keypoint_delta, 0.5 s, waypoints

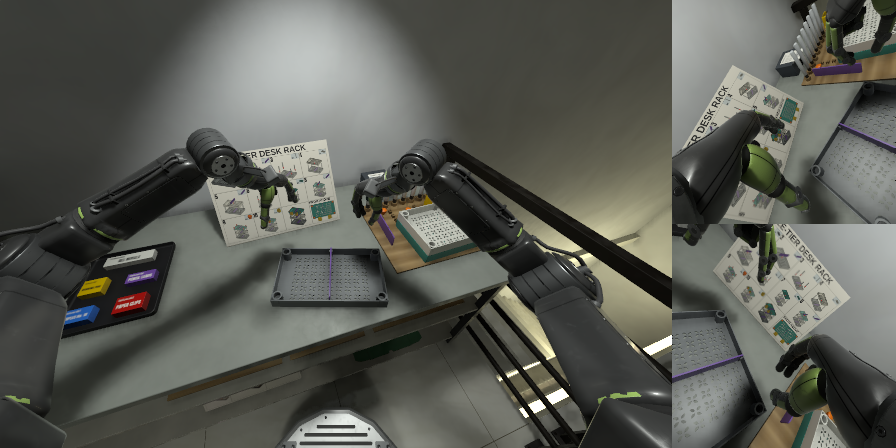R 79 389 444, 0 100 0, -59 0 81, 24, tips 15 27 124, 23 66 125, 6 66 125, -10 40 66, -21 40 59. L -146 368 445, 1 100 -1, -45 0 -89, 96, tips 15 12 123, 23 -106 124, 6 -106 125, -10 -40 66, -21 -39 60. Base. Head 0 43. Camera 594, 0 68 73, 100 0 0

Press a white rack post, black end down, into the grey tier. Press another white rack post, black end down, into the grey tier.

R529479530493501495511501504t500499500i500500500m500500500r500500500l500500499 L538499531505500497490500504t500500500i499500500m500500500r500500500l500500500 B500500500 E501500
